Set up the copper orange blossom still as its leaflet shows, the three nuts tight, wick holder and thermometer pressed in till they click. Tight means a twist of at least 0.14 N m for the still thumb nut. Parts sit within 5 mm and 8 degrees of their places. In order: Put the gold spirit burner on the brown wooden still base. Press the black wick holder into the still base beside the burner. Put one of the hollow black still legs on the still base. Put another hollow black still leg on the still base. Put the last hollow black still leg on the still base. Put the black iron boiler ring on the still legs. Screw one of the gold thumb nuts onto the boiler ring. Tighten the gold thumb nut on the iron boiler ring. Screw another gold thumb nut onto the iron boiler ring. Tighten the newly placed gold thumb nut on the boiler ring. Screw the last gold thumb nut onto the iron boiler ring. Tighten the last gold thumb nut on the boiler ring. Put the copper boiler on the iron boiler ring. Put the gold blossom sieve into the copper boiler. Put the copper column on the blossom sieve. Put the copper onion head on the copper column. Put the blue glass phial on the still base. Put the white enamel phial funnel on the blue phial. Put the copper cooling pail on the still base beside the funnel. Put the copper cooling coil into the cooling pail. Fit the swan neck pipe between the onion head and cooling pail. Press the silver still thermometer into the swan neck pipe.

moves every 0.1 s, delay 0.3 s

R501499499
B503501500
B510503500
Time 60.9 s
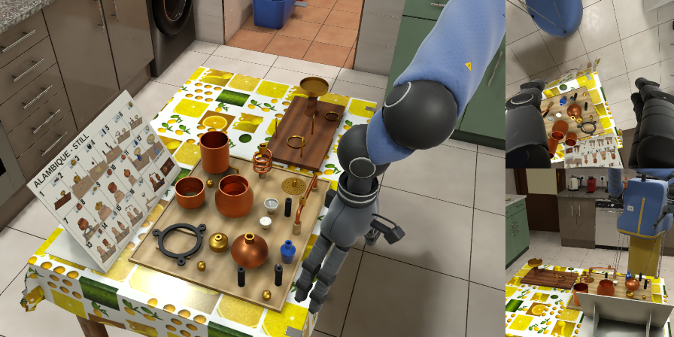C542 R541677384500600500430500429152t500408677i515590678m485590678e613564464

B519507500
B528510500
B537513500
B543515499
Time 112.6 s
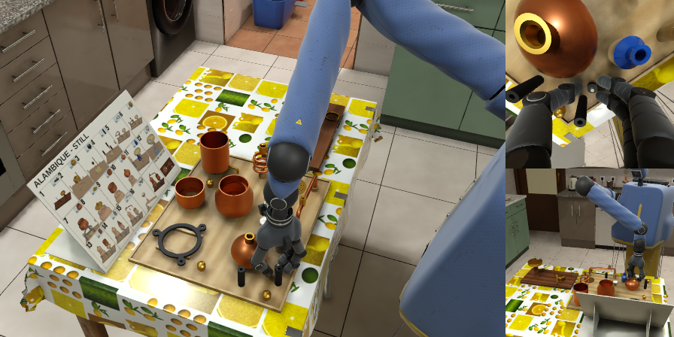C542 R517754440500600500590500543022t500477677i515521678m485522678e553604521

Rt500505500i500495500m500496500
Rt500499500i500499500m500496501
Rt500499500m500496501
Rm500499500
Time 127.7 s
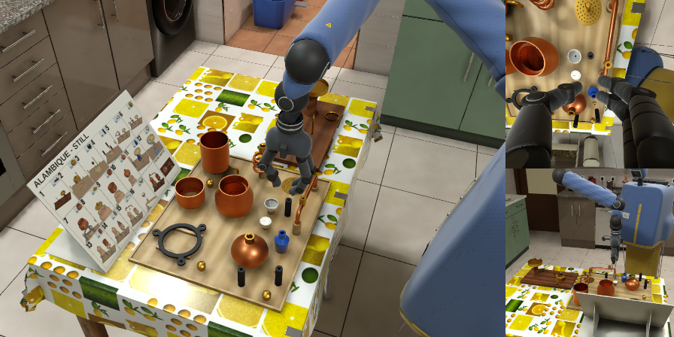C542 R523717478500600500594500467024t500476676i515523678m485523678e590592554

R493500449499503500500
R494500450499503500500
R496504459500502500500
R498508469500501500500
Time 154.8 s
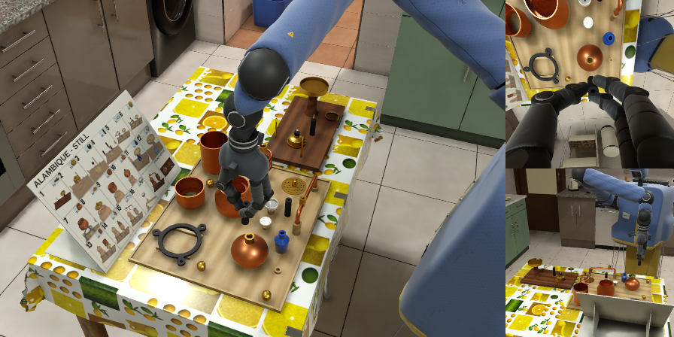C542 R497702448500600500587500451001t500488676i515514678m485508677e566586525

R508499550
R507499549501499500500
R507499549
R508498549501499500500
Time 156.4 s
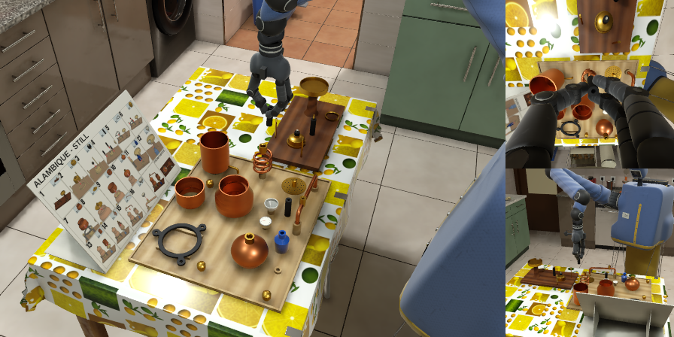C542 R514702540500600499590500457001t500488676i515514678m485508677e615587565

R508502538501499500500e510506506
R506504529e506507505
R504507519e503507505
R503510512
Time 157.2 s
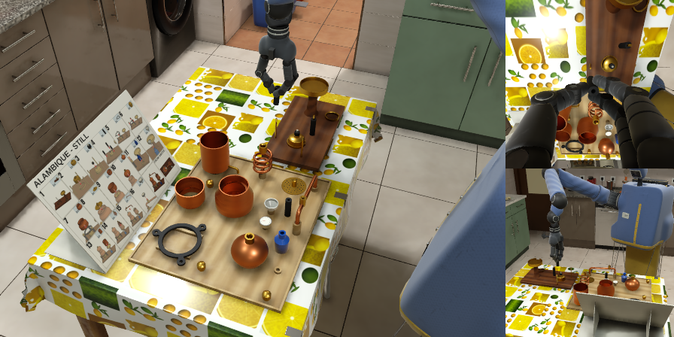C542 R520706570500600499591500458001t500488676i515514678m485508677e626591571

R501518500
R500515499
R500509498
R500504498
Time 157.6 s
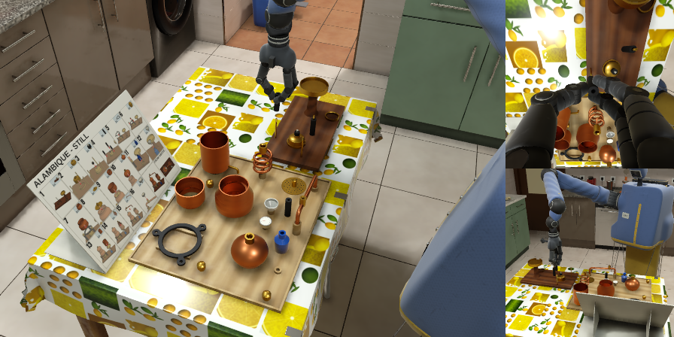C542 R520714573500600500591500458001t500488676i515514678m485508677e625596573

hold
R500499499
hold
hold
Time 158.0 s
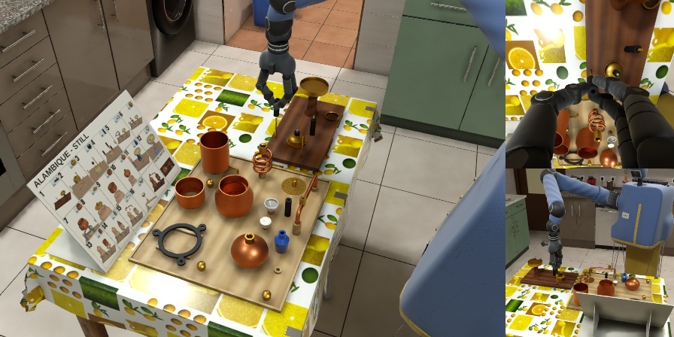C542 R520719573500600500591500458001t500488676i515514678m485508677e624599574

R500500498500500499500
R500501498499500498500
R499502499499500497500
R498501499500500497500
R499500498
hold
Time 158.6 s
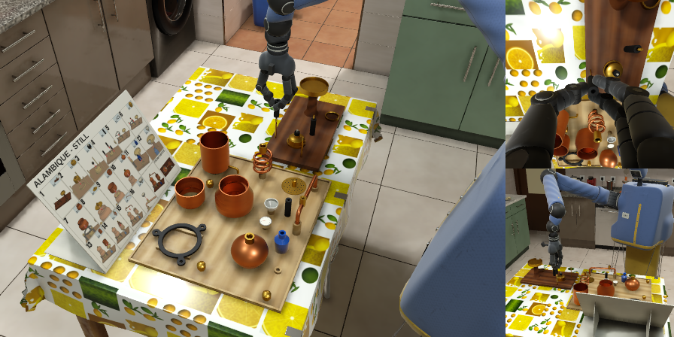C542 R520720573502600499591498458001t500488676i515514678m485508677e623600574

hold
hold
hold
hold
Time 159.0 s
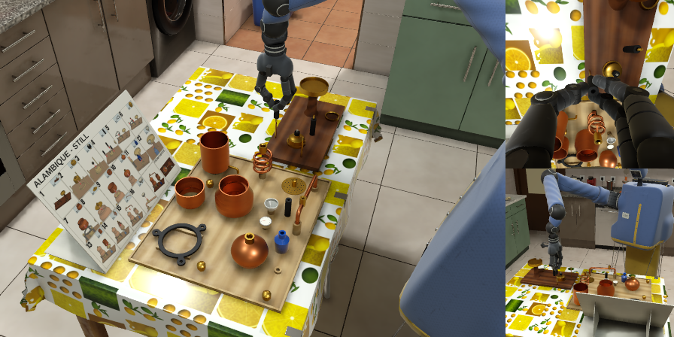C542 R520721573504600499591496458001t500488676i515514678m485508677e620600573

R499498498
hold
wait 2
R500500498
R500501498500500499500
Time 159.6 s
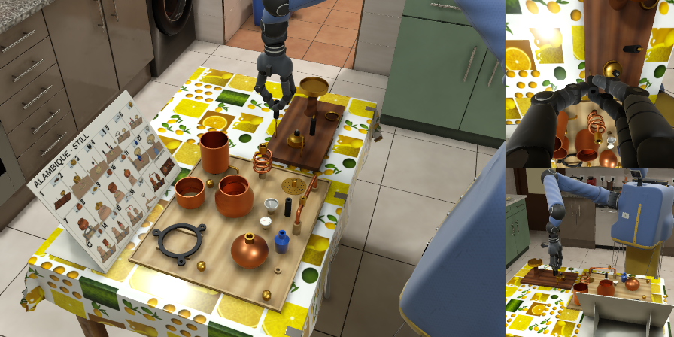C542 R520721573504600499591496458001t500488676i515514678m485508677e620600573

R500502498
R500502498
R501503498
R501503499e498502500
R500502499
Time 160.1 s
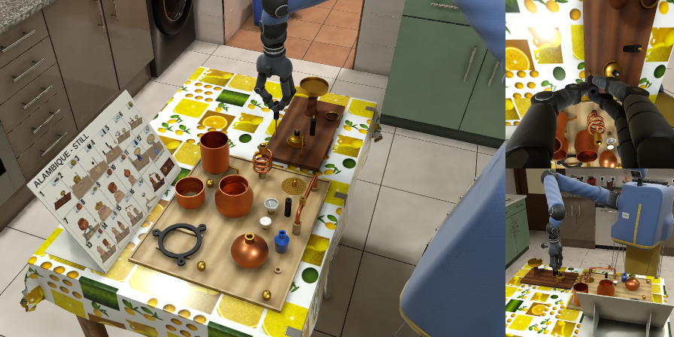C542 R519722573505600499591495458001t500488676i515514678m485508677e619600573

R500501499
hold
hold
hold
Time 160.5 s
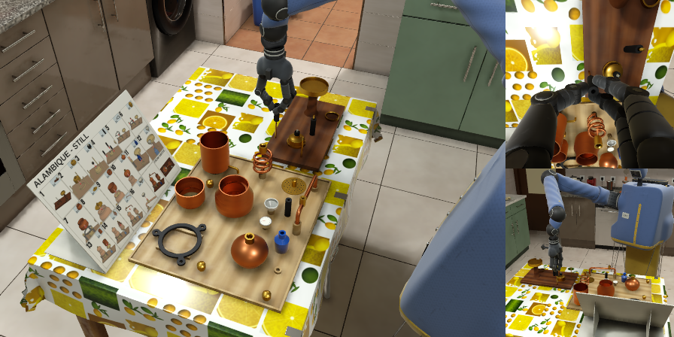C542 R520724573505600499591495458001t500488676i515514678m485508677e619600573

R500501498
R500505498
R500509499
R500511499
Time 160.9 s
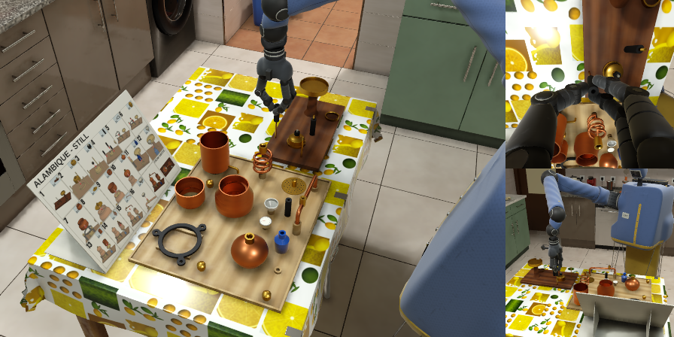C542 R520724573505600499591495458001t500488676i515514678m485508677e619601573

R500511499
R500511499
R500511498
R500511498
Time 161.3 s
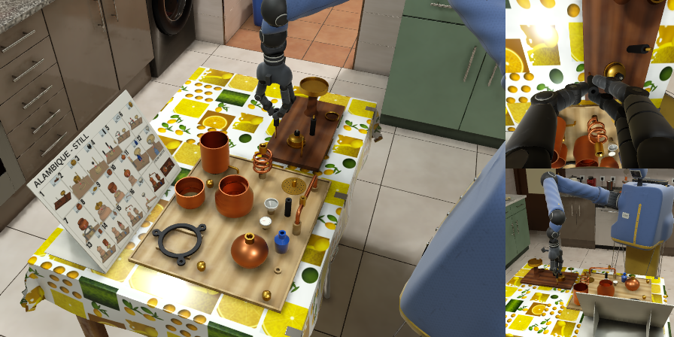C542 R520729573505600499591495458001t500488676i515514678m485508677e618603574

R500511498
R501511498
R501511498
R500511498m500498500
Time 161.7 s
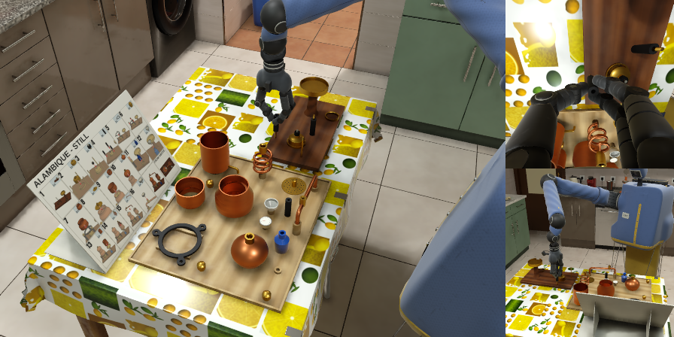C542 R520735573505600499591495458001t500488676i515514678m485508677e617607575

R500509498
R500506498
R500503498
hold
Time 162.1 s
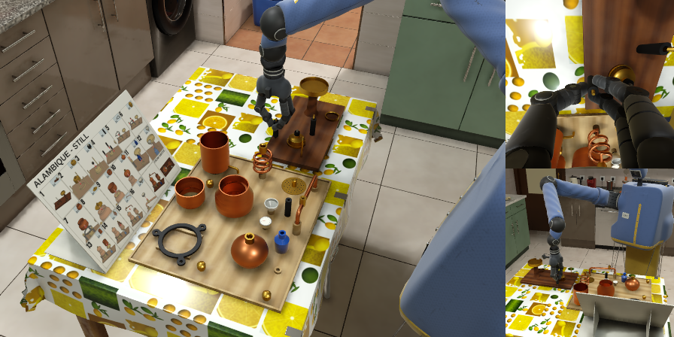C542 R520741573505600499591495458001t500487676i515513678m485508677e616610576

hold
Rt500508497i500490496
Rt500503499i500497499m500499500
Rt500499500i500501500m500501500
Rt500498500i500502500m500502500
Rt500497500i500503500m500504500
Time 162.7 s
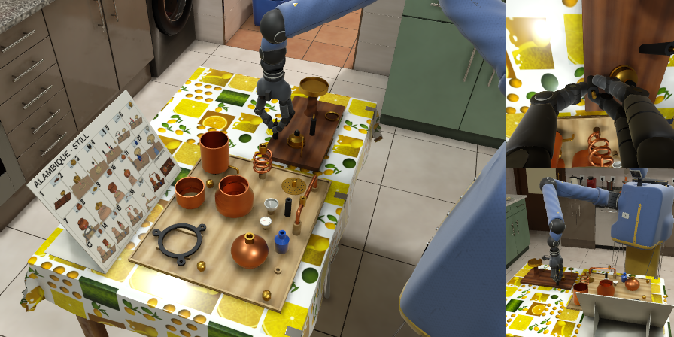C542 R520742573505600499591495458001t500487676i515513678m485508678e616612576

Rt500496499i500504499m500506500
Rt500492500i500508500m500515501
Ri500509500m500515500
Ri500505500m500508500
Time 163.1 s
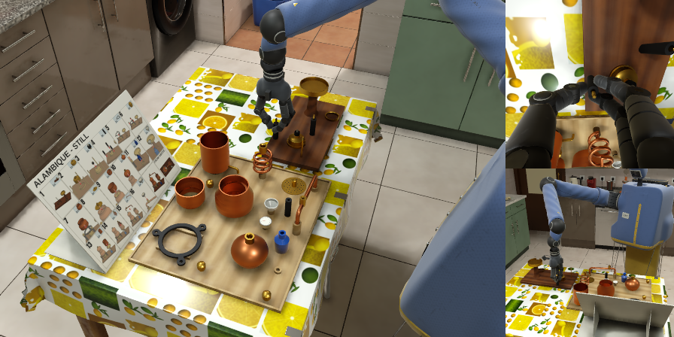C542 R520742572505600499591495458005t500485676i515516678m485509677e616612576

Ri500499500m500501500
hold
hold
hold
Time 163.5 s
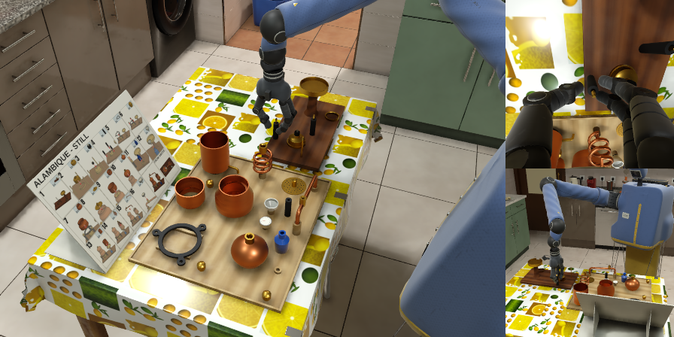C542 R520742572505600499591495458023t500478676i515524678m485522678e616612576

R501495499
R501491499e500495499
R500484499e501492498
R500478499e502491497
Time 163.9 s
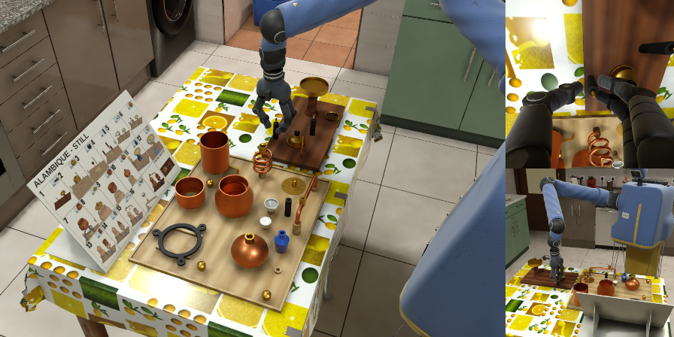C542 R520742572505600499591495458023t500477676i515522678m485522678e616612576

R500473499e503488496
R500467500e504485495
R499465499e503484495
R499467498e502485495
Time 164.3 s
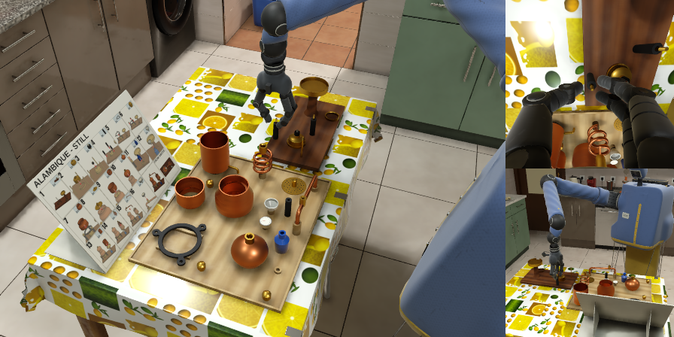C542 R520735573505600499591495458022t500477676i515522678m485522678e617608575

R499471495500501500500e501487495
R500477490500503500500
R502484484500508500500
R503490478500512500500
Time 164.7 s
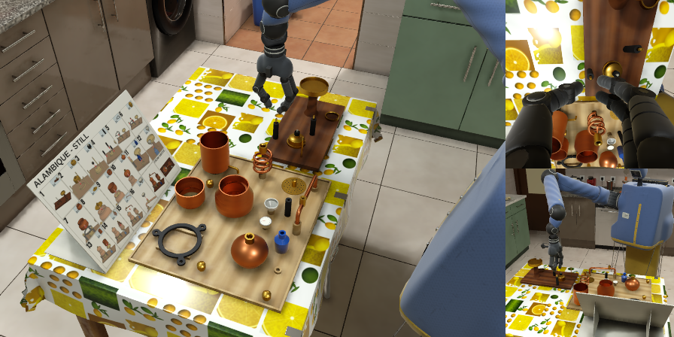C542 R520722573505600499591495458022t500477676i515522678m485522678e619600573

R503495472500515500500
R502498468500516500500
R503499468500516500500
R504498469500516500500e497494497
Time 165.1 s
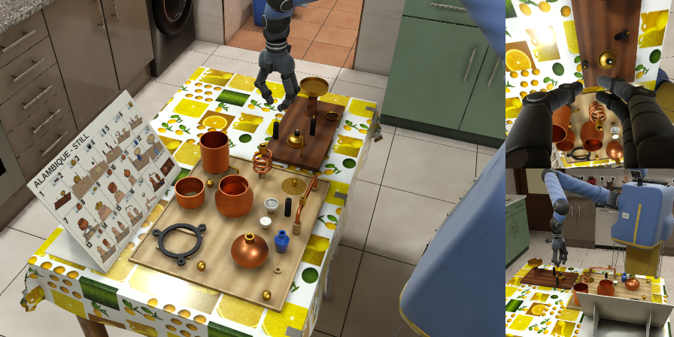C542 R520715566504600499585496448022t500477676i515522678m485522678e622596572

R504498469500516500500e496486492
R504497467500516500500e496493495
R504499468500516500500e497503500
R503499468500516500500
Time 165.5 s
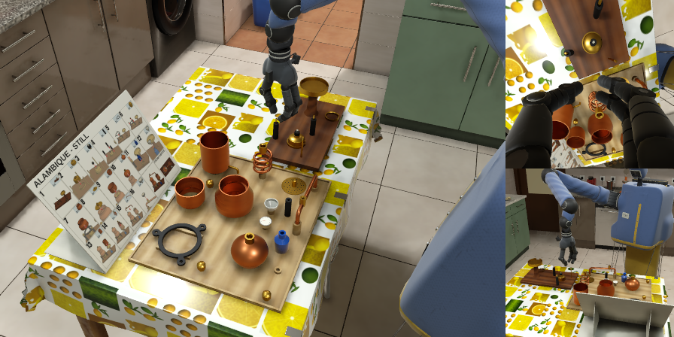C542 R522715553503600498570497428022t500477676i515522678m485522678e622596572

R503499467500516500500
R504498467500516500500
R503498468500516500500
R502498467500516500500
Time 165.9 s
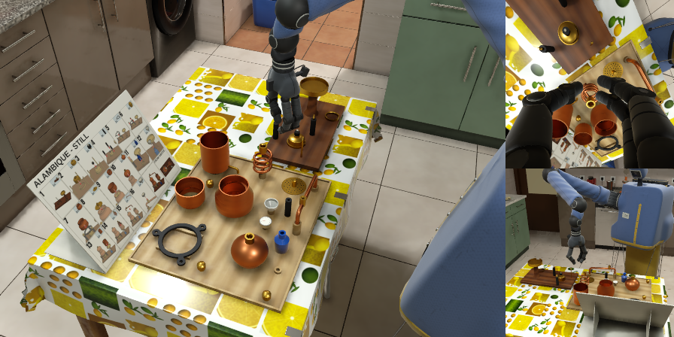C542 R523715537502600499547498412022t500477676i515522678m485522678e620594570

R502498467500516500500e491502497
R502498468500516500500e491501497
R503498468500516500500e491503498
R504499467500516500500e490504498
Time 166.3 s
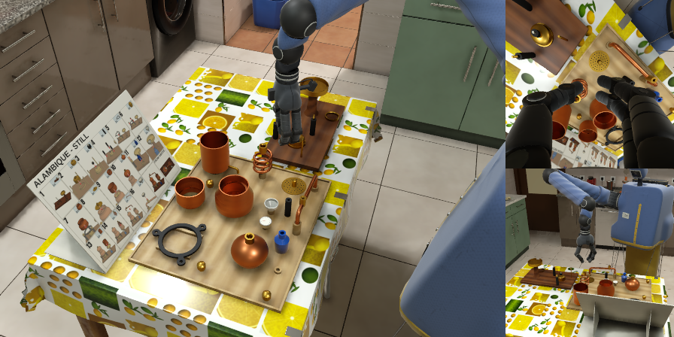C542 R525714523502600499523499403022t500477676i515522678m485522678e617595570

R504500467500515500500e488504497
R503500467500516501500e487493491
R502499468500516500500e487484485
R503499468500515500500e487491488
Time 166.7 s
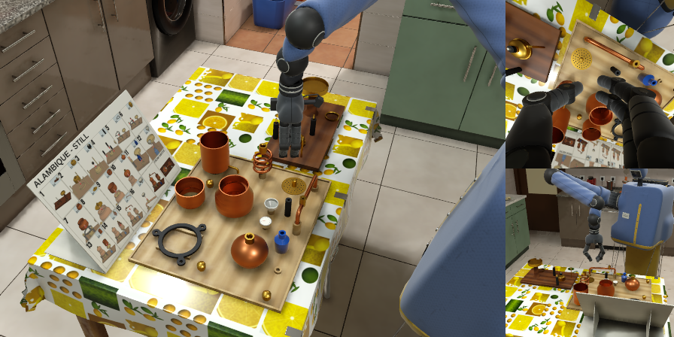C542 R526714511501600499501499400022t500477676i515522678m485522678e612595568

R502501473500513500500e488502494
R501505479500512500500e489507498
R500509486500508500500e491509500
R500511491499503500500e493509502
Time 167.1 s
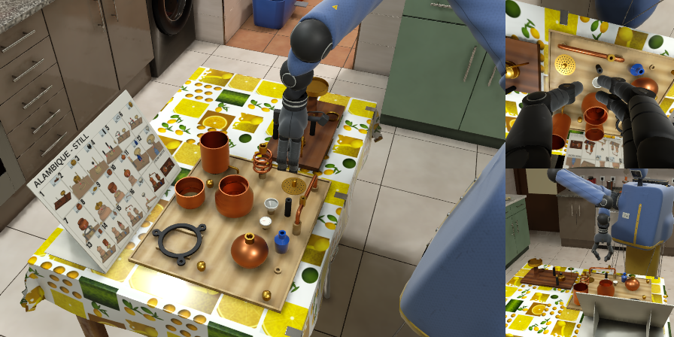C542 R527714495500600500475500403022t500477676i515522678m485522678e605590562

R500514495499501500500
R501518497
R501520498
R500519498
